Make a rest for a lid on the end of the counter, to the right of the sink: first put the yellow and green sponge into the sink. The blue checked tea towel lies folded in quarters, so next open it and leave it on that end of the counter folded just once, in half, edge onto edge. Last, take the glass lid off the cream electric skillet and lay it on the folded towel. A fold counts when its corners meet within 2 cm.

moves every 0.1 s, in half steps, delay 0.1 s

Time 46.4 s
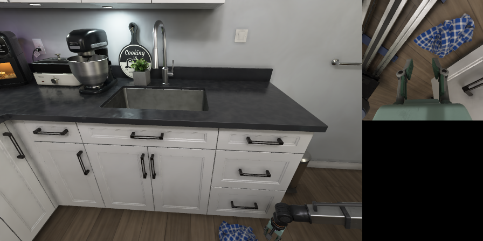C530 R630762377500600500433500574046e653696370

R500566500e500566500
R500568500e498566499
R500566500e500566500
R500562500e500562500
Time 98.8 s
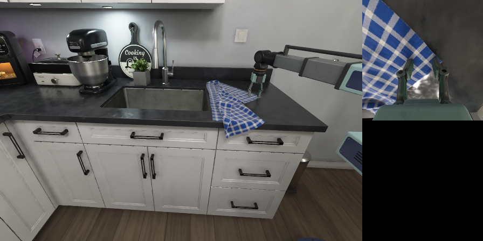C530 R618597505500600500599500485046e628541482

R486504502500500500490
R486506502500500500490
R488508503500500500490
R490508503501500502490
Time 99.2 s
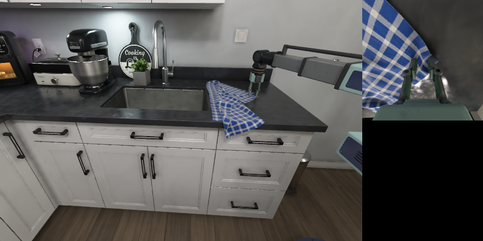C530 R616597505501600500599499485024e626541483

R494506502501500502490
R496498501501500502492
R498486501500500500494
R499468502
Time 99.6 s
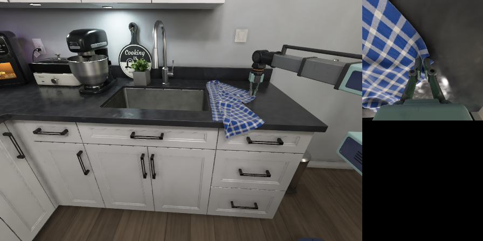C530 R615597505500600500599500485004e625541483

R502454501500500500495
R502452499
R502460499
R500474500
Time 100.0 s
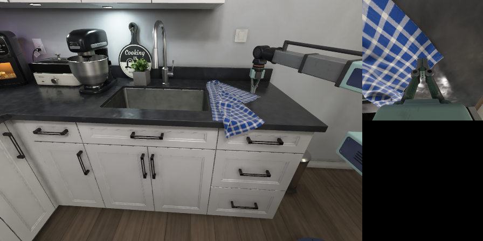C530 R615590506500600500599500485000e625536483

hold
hold
hold
hold
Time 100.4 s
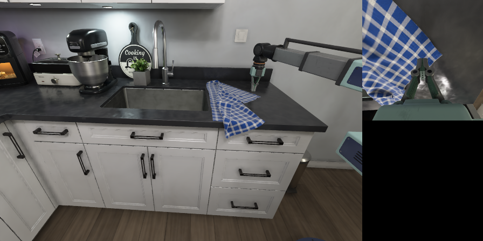C530 R615588506500600500599500485000e625533483

R500500500500506500510
R501500502500514500512
R501500504502526499500
R502502506502536499515
R502502506502544499500
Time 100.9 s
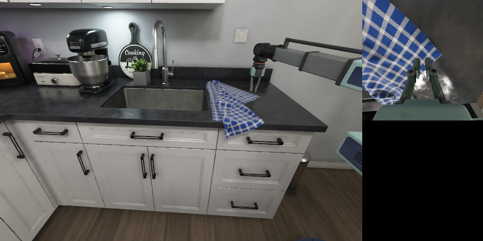C530 R615588506500600500598500479012e625533483

R504504505502548499509
R504504505501550498500
R504506505501552498509
R502506506501552498500
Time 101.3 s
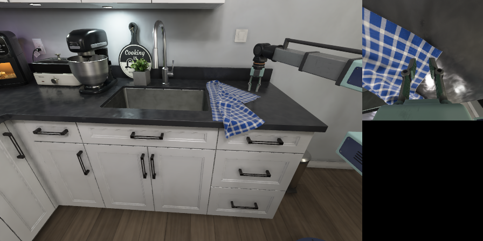C530 R615588507501600501589500455031e625533483

R501506504502552499509
R501506504502550499500
R501510504502548499500
R501522504502538499500
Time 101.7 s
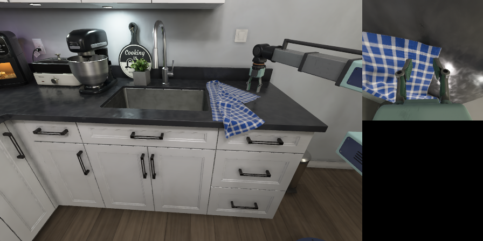C530 R615589507502600502572500431049e625534484

R501536504502526499500
R501544504
R501544502500504500503
R501532502
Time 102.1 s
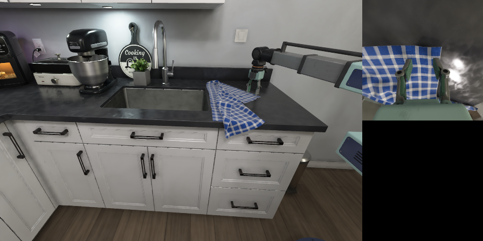C530 R616594508503600502559500419049e624538484

R500518500500500500500
hold
hold
hold
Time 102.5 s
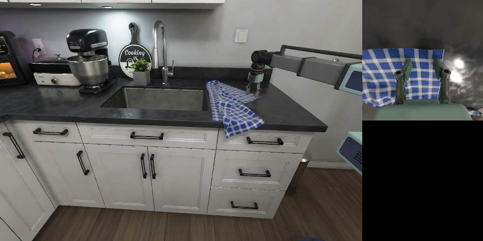C530 R616598508503600502558500419052e624541484

hold
R499504502500500500490
R499502502500500500490
R497502505500500500490
R497502505500500500490
R495504505500500500490
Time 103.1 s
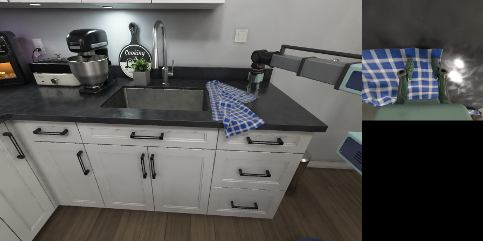C530 R616597508503600502558500419043e624541485

R495504505500500500490
R495504505500500500490
R495504505
R495506505500500500490
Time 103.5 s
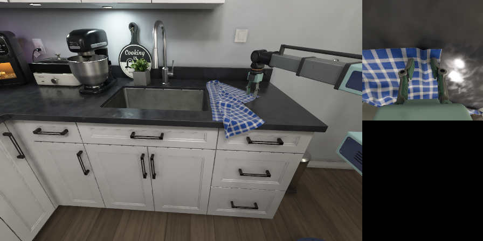C530 R615597509503600502558500419033e624541485

R495506505502498499490
R497508505502498499490
R497506505500498500490
R497496505500500500493
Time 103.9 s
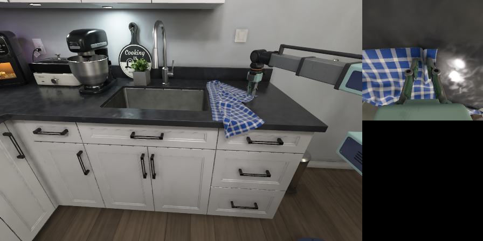C530 R615597510503600502559500419014e623541486

R497486505500500500493
R499468502
R500452500500500500495
R500452500
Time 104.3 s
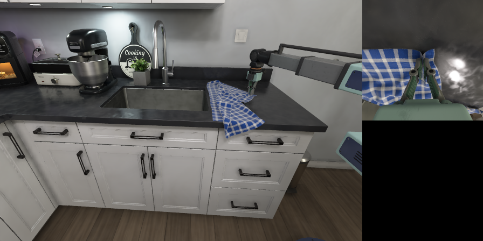C530 R614595510503600502559500419003e623539486

R500460500
R500474500
hold
hold
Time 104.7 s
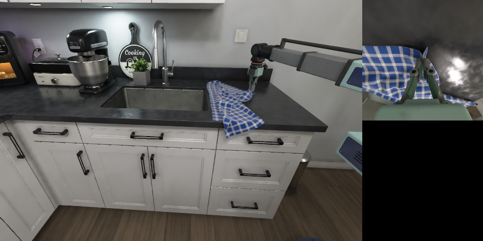C530 R614588510503600502558500419002e623533487

hold
hold
R500484508502498499500
R502466520502494499500
R504438536501490498500
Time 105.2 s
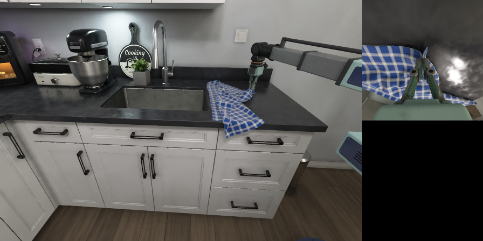C530 R614587511503600502559500419002e623533487

R507418548501488498500
R508406558503486497500
R512402563503484497500
R518406570505478495500
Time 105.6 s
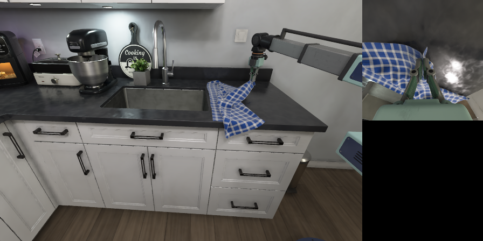C530 R615574518504600504564500423002e623522493

R524412576505472495500
R532424583507466494500
R539432587509464493500
R546452589509460493500
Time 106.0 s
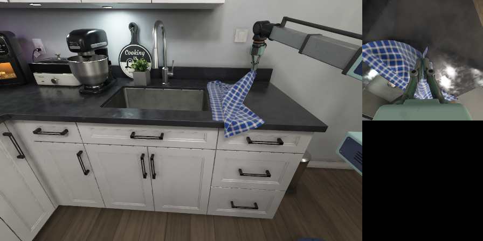C530 R619560531506600507575500434002e624510503

R550470590510458493500
R557492590510454493500
R560510589512454492500
R563530584513456494500
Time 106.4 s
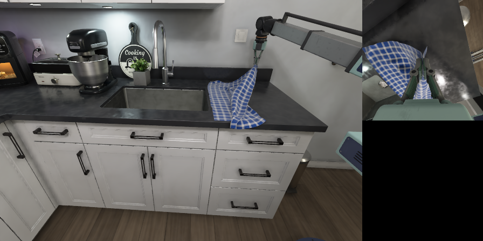C530 R627555545507599514589500454002e630504513

R565544582512458497500
R563560576512462497500
R559572571510464497500
R553584562510470497500
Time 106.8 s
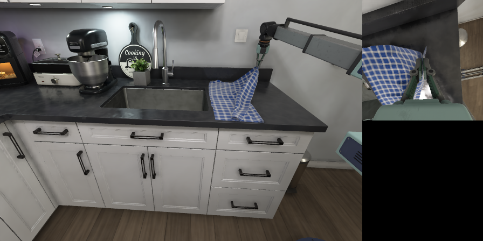C530 R638563558505597522597500476002e640510521

R548592553508474498500
R542600544506480498500
R535602536504484499500
R524592526504488501500
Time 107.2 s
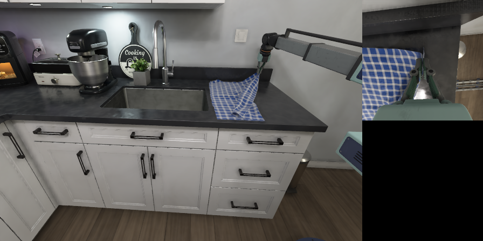C530 R646577567503596526599500490002e649523527

R518574518502492499500
R511546509
R505522505500498500500
hold
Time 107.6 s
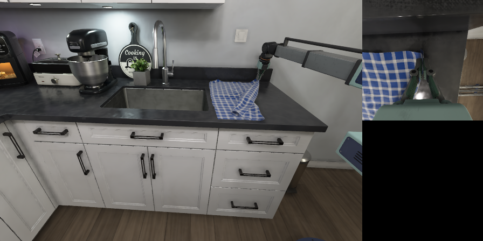C530 R649589570502596527600500494002e652535530

hold
hold
R517502501
R532504501
R544510502
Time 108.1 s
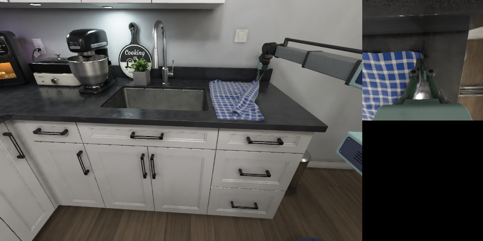C530 R649589570502596527600500494002e653536530

R542516503
R524524504
R503530503
R486534502
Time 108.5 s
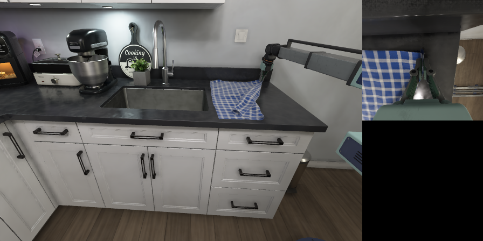C530 R655591571501596527600500494002e659538530

R482532501500500500512
R492522500
R506510498500500500523
R516504498
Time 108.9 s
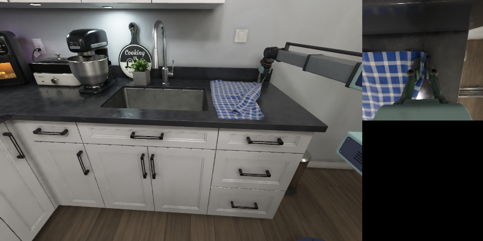C530 R653596571501596527600500494014e657542531

R520504498500500500517
R523504500
R523504500500500500516
R523506500
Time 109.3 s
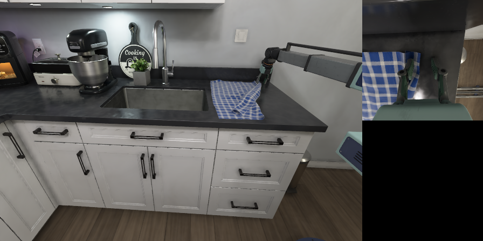C530 R656597571501596528600500494042e659542530

R521506500
R516504500
R510502499
R505486496
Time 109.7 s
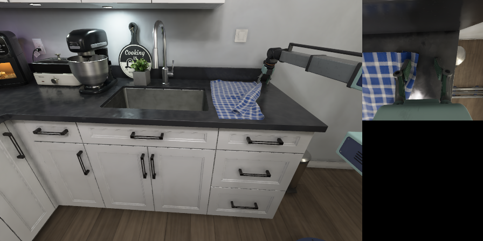C530 R659597571501596528600501494056e662543530

R501466489
R501436473498500499500
R499416451496500499500
R496418420489500499500
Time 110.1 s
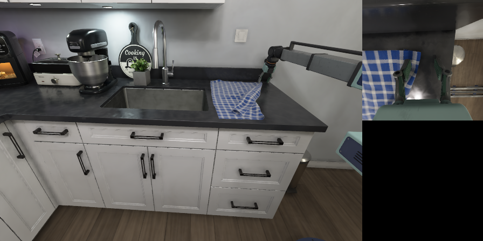C530 R660593569501596527600500494056e663539529

R497432393484500500500
R496448374478500502500
R498456368476500503500
R497460370475500501500
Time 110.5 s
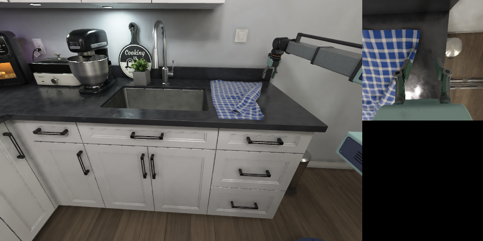C530 R659581554501598520600500494055e662528518

R496462376477500500500
R496468399482500501500
R497476424485500500500
R500488456490500501500
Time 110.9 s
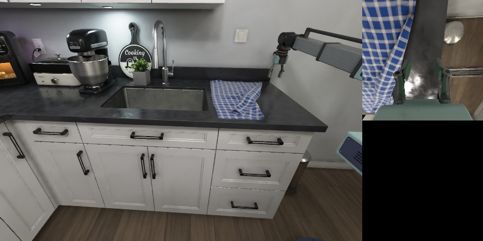C530 R659574534500600508600500494055e663521505

R500494479
R500498494
hold
hold
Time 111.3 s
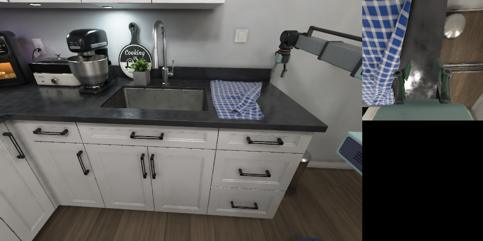C530 R659573528500600504600500494055e663520502

R485500490500502500500
R466500476500504500500
R436500456500506500500
R412502440500510500500
R394502426500512500500
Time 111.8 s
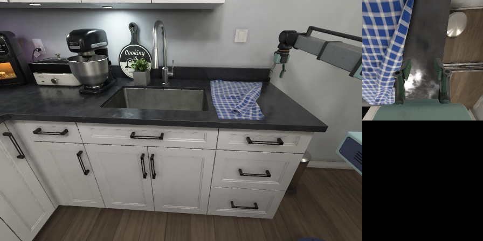C530 R654573525500600504600500493055e659520499

R385502418500514500500
R381502415500514500500
R380502413500514500500
R379502416500514500500
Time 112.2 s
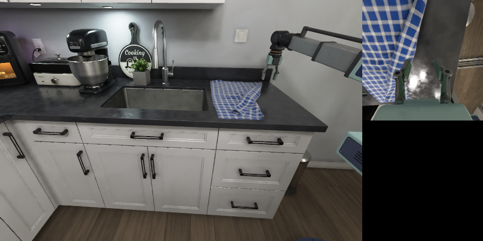C530 R637573513501600504599500485055e643520487

R379502416500514500500
R379502416499514502500
R379504416499514502500
R379508418499514502500
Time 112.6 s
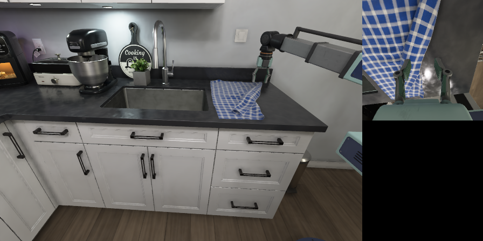C530 R617573499501600504597499478055e626521475

R377510418500514500503
R376514421500514500500
R376516421500514500506
R374518423500516500500
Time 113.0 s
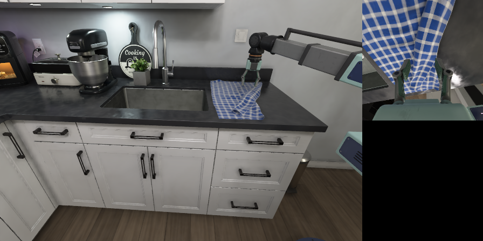C530 R597575486502600504595500470059e609522463

R374520423499514502500
R375522425499514502500
R375524425499514502505
R375526425500514500500
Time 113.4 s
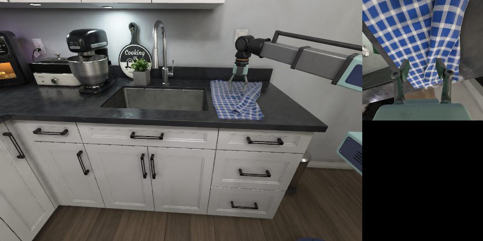C530 R576578474502600504593500462061e592524453

R375526425500514500500
R378524428500514500500
R385522433501514502503
R403518444499512502500
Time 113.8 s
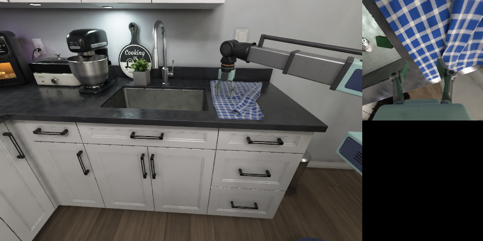C530 R556582462502600504589500455066e573528443

R428516458
R458508475498504501500
R480504487
hold
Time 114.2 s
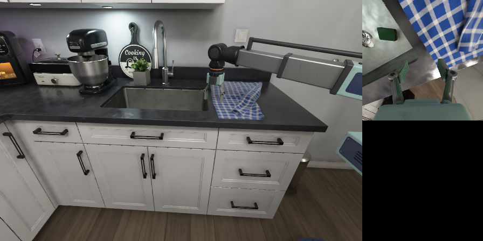C530 R543585454502600503587500450069e561530437

hold
hold
B500499500
B500491500
B500476500
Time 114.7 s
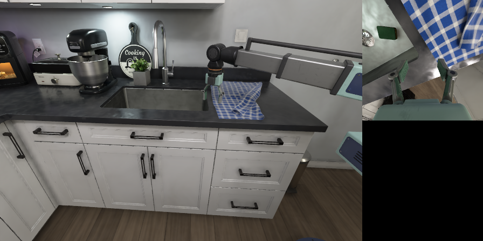C530 R542585453502600503587500450069e561530437

B500459500
B500448500
B500444500
B500448500
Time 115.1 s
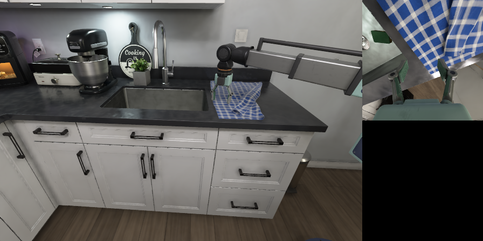C530 R556585453502600503587500450069e575530436

B500458500
B500474500
hold
hold
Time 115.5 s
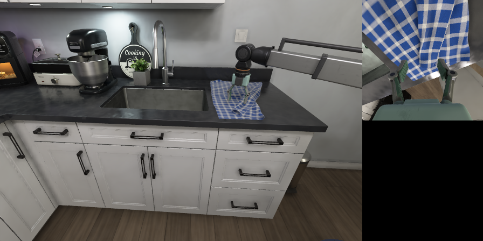C530 R574585452501600503587500450069e593530435

hold
hold
hold
hold
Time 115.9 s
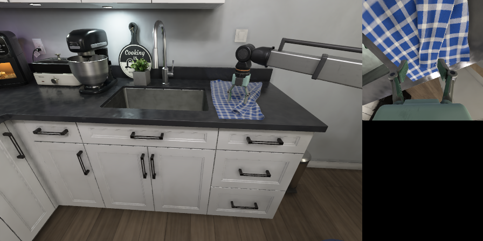C530 R573585452502600503587500450069e592530435

R505510495500502500500
R509522489500504500504
R514538484500508500500
R515546481500510500500
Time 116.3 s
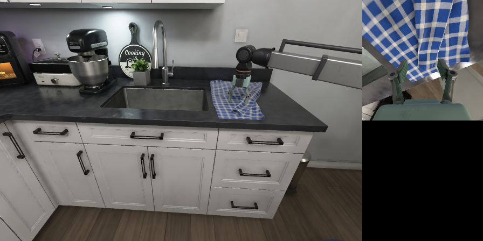C530 R574587451502600503586500449069e593531434

R512548484
R507546490
R503540495
R502536499
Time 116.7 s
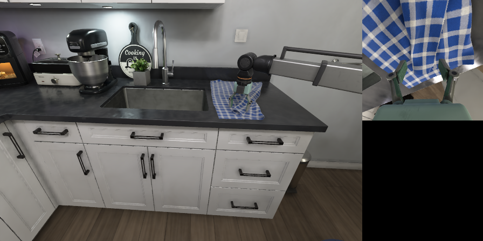C530 R576594448502600503584500445073e595538432

R500524500
R500512500500500500482
R500500500
R500492500500500500463
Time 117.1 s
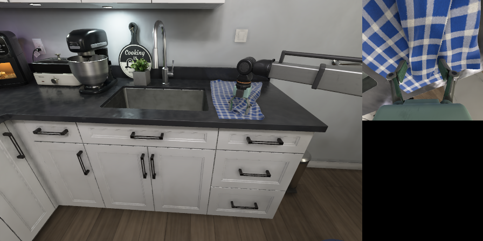C530 R576598448502600503584500445074e595542432

R502490499
R500494500500500500490
R502498499500500500490
R501498498500500500490
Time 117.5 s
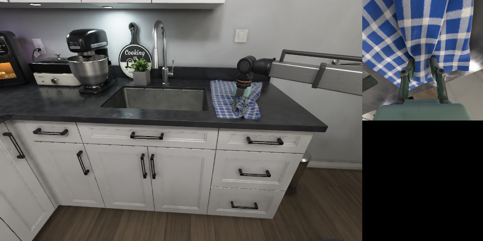C530 R576597448502600502584500445037e595541432

R503500497501500502490
R501500498500500500490
R504500499500500500490
R502500499500500500490
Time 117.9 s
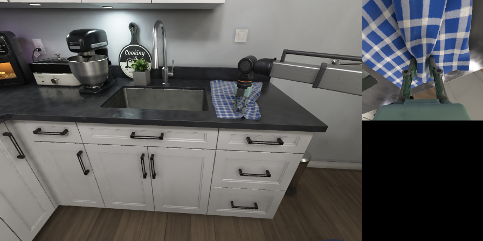C530 R577597448502600503584500445029e596540431

R504490499500500500490
R503480497500500500491
R503464497500500500491
R503454497500500500494
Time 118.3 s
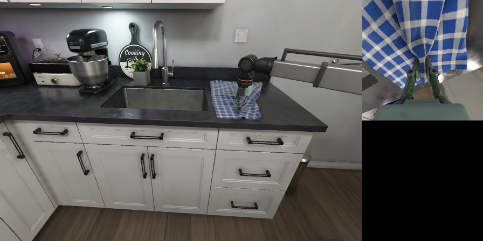C530 R577595448502600503584500445008e596539431

R503454497500500500495
R504460499500500500495
R502474499
hold
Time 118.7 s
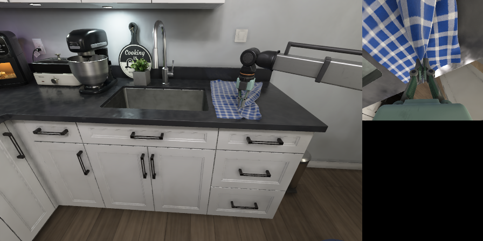C530 R578588447502600503584500445002e597533431

R500496500
hold
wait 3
R507484494500498500500
R515466487500494500500
